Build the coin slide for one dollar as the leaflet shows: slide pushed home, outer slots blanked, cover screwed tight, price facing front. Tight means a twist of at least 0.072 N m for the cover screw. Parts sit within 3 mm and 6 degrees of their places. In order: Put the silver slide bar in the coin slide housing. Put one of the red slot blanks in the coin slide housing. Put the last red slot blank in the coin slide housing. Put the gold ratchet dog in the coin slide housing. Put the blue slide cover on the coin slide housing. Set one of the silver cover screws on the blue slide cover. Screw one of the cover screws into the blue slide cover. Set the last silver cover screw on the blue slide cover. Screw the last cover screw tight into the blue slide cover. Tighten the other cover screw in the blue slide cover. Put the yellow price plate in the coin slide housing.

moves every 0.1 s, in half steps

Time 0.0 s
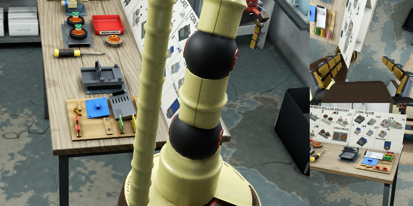C536 R583704603500600500585500553132e552589513

R499496497
R478482500500506500500
R448460506500516500460
R421450510503524499460
R410458512503528499460
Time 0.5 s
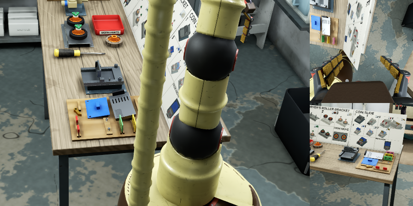C536 R572697605501600501590499543119e549588510

R408476511500532500460
R407490513499536502460
R406498512501538503464
R405500509501538503500
R408506508501538503500
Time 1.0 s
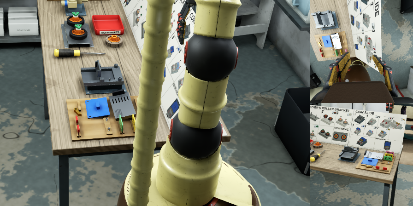C536 R548696608501600500599499511073e545588510

R413516512501536503500
R421532514501536503500
R430548516501538503500
R432558515499538502500
R431558517501538503500
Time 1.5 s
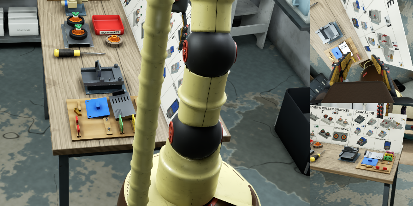C536 R528707613501600499598499478070e540590518

R431558517502538501500
R434558516502538501500
R433558518502538501500
R433558518501538503500
R433558518501538503500
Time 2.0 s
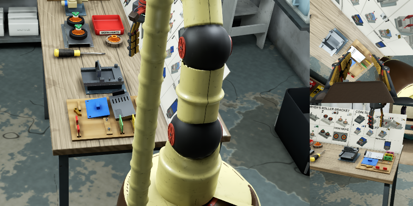C536 R511722618501600499584499446070e533596531

R433556518502538501500
R450542510502528501500
R476520503
hold
hold
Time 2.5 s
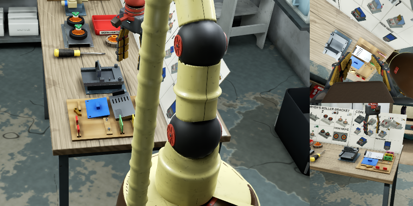C536 R502729620501600500575499434070e528600537

hold
hold
R491514503500514500460
R481528507500528500500
R478536507500534500500
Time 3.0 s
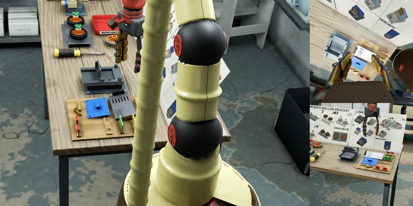C536 R500733621500600500566499425067e527601540

R478532507502534501500
R479532506502534501500
R479532506502534501500
R479534506500534500500
R478534507502534501500
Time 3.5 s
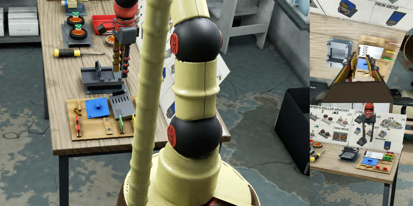C536 R494743623501600500540499408030e523606546

R476534508502534501500
R479530506502530501500
R487518501500520500500
hold
hold
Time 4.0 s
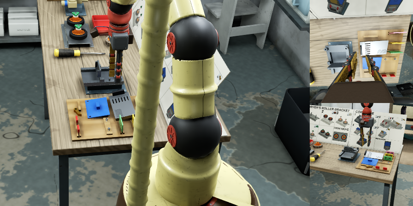C536 R490748624501600500522500403030e519610550

R503496499
hold
hold
hold
hold
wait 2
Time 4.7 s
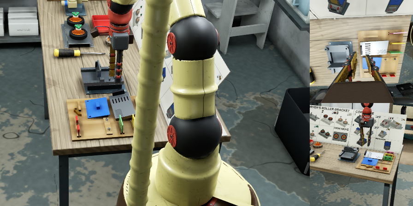C536 R490748624500600500523500403030e519610550

hold
R501496498
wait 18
R504512498502498494492
R506526499504498486500
R504534498506498484500
R503532499506498484500
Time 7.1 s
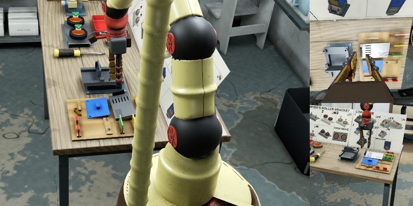C536 R491753624508600502524500403028e516613552

R504530498507498483500
R504528498506498484500
R501516498504498491500
hold
hold
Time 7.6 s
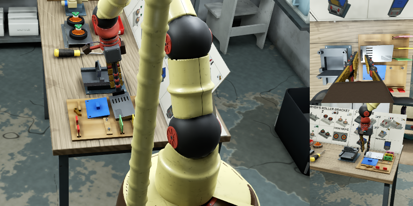C536 R491759624518598505525501403022e512617554

hold
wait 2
R501498498
hold
R503496495
hold
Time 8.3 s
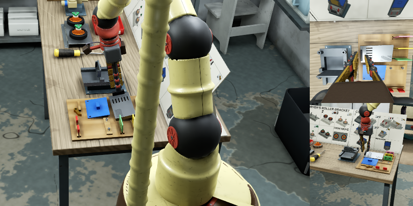C536 R491759624518598505525501403022e512616554

hold
hold
R503504499
R503512502499500497500
R504516501
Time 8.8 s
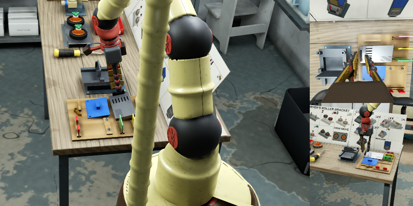C536 R492760624518598505525501403022e511617554

R504516501
R504514501
R504512501500500500500
R503506499
hold
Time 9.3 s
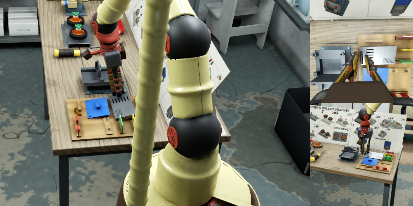C536 R492764625519598505525500403022e511620557

hold
hold
hold
R503498499500500500478
hold
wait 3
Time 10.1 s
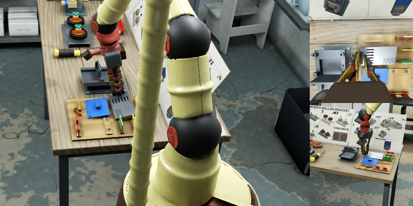C536 R492765625519598505525500403009e511620557

hold
hold
hold
hold
hold
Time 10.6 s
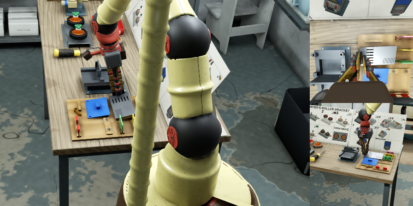C536 R492765625519598505525500403007e511620557

hold
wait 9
R503486499
R503478499
R500472500
R500472500
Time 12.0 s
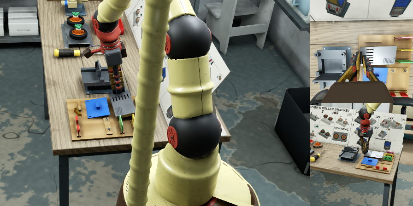C536 R492762625519598505525500403007e511618555

R496464499497498505500
R491456499495496511500
R488446497494494516500
R486440496493492517500
R484436494492492519500
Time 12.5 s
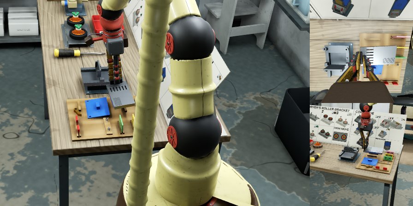C536 R490751625509600503529500404007e516612551

R486440496492492519500
R492460497
R497482498497498505500
hold
hold
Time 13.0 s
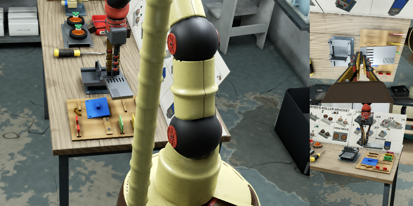C536 R487744624500600500533500406007e519609548

hold
hold
hold
hold
R473496501498484499500
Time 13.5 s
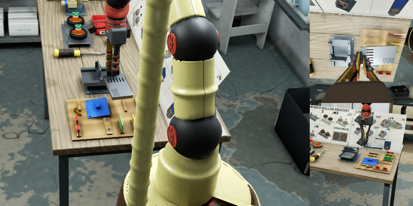C536 R487744624500600500533500405007e519609548

R443496506498470499500
R425498505500462500500
R426498503500462500500
R426496503499462502500
R427494504499462502500
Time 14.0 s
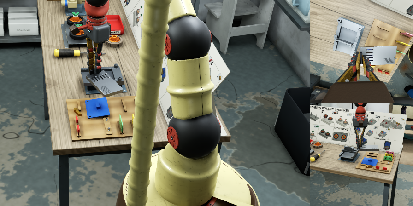C536 R470744626501600500560499420007e510613551

R430496504499462502500
R433494503500462500500
R433494503499462502500
R431494507501462503500
R440502508499464502500
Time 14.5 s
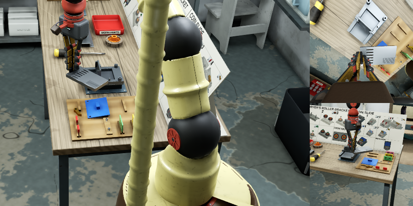C536 R451744628500600500584500445007e501618553

R448508509500464500500
R453510512500462500500
R454508515500462500500
R453510512500462500500
R452512511500464500500
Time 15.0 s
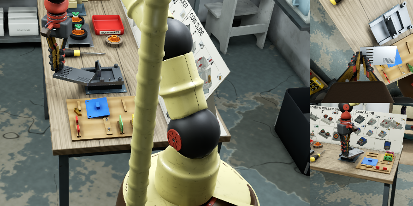C536 R438747631500600500597499476007e493626557

R452512511500464500500
R455510511501464503500
R463514512501466503500
R476516511500470500500
R489520509500476500500
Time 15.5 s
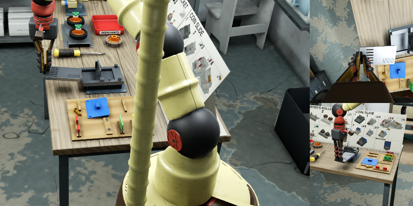C536 R426752634500600499600500507007e486635561

R494524508500482500500
R500526507500482500500
R501524506500484500500
R502512504500490500500
hold
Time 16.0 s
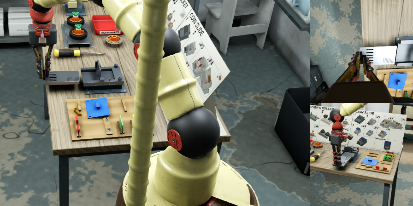C536 R425760636499600499598501522007e484640563

hold
R504494498
hold
hold
R503494499501500498500
hold
